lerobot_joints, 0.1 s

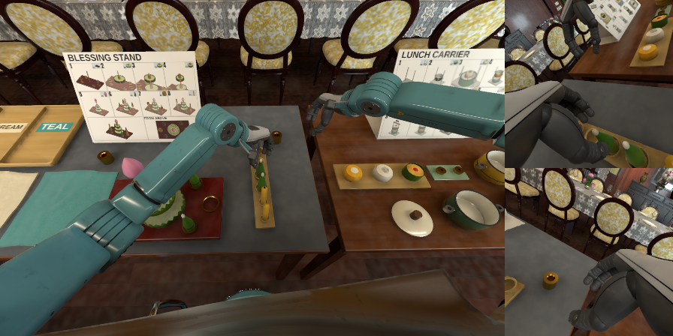R joints 76 56 -88 95 -126 42 -114, 572 -260 153, 4 31 -95, 99 -12 0, 46, tips 15 17 124, 21 78 125, 4 77 125. L joints 47 1 -50 78 35 -67 13, 496 -90 113, -12 -13 -98, -75 67 0, 45, tips 15 -17 124, 21 -77 125, 4 -77 125. Torso joints 364. Base. Head -8 55. Camera 121 -10 609, 57 -8 -82, -14 -99 0
{"right_j1.pos": 76.2, "right_j2.pos": 55.8, "right_j3.pos": -88.5, "right_j4.pos": 94.7, "right_j5.pos": -126.0, "right_j6.pos": 41.5, "right_j7.pos": -113.9, "right_grip.pos": 48, "right_thumb_x.pos": 15.2, "right_thumb_y.pos": 16.5, "right_thumb_z.pos": 124.1, "right_index_x.pos": 20.9, "right_index_y.pos": 77.6, "right_index_z.pos": 125.1, "right_middle_x.pos": 4.1, "right_middle_y.pos": 77.3, "right_middle_z.pos": 125.0, "left_j1.pos": 47.1, "left_j2.pos": 0.5, "left_j3.pos": -50.3, "left_j4.pos": 78.2, "left_j5.pos": 35.4, "left_j6.pos": -67.4, "left_j7.pos": 12.7, "left_grip.pos": 47, "left_thumb_x.pos": 15.4, "left_thumb_y.pos": -16.5, "left_thumb_z.pos": 124.0, "left_index_x.pos": 21.1, "left_index_y.pos": -77.1, "left_index_z.pos": 125.2, "left_middle_x.pos": 4.2, "left_middle_y.pos": -76.8, "left_middle_z.pos": 125.3, "t1.pos": 363.6, "forward.pos": 0.0, "left.pos": 0.0, "turn_left.pos": 0.0, "pan.pos": -8.0, "tilt.pos": 55.0}

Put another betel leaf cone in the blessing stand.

{"right_j1.pos": 76.2, "right_j2.pos": 55.8, "right_j3.pos": -88.5, "right_j4.pos": 94.7, "right_j5.pos": -126.0, "right_j6.pos": 41.5, "right_j7.pos": -113.9, "right_grip.pos": 48, "right_thumb_x.pos": 15.3, "right_thumb_y.pos": 16.2, "right_thumb_z.pos": 123.6, "right_index_x.pos": 20.9, "right_index_y.pos": 77.6, "right_index_z.pos": 125.0, "right_middle_x.pos": 4.2, "right_middle_y.pos": 77.4, "right_middle_z.pos": 124.9, "left_j1.pos": 45.0, "left_j2.pos": 0.2, "left_j3.pos": -51.3, "left_j4.pos": 73.9, "left_j5.pos": 34.8, "left_j6.pos": -61.8, "left_j7.pos": 9.8, "left_grip.pos": 48, "left_thumb_x.pos": 14.8, "left_thumb_y.pos": -15.9, "left_thumb_z.pos": 123.8, "left_index_x.pos": 21.1, "left_index_y.pos": -77.3, "left_index_z.pos": 125.2, "left_middle_x.pos": 4.2, "left_middle_y.pos": -76.8, "left_middle_z.pos": 125.4, "t1.pos": 363.6, "forward.pos": 0.0, "left.pos": -0.1, "turn_left.pos": 0.0, "pan.pos": -7.9, "tilt.pos": 55.0}
